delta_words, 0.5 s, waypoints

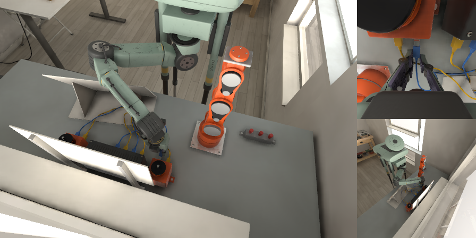R -51 799 323, 10 99 7, -96 8 27, 15. Base. Camera 860, 2 86 51, 100 -3 0

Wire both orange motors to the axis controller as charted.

R left 3 up 1 near 16 tipaway 1 tipleft 2 close 15 B500500500
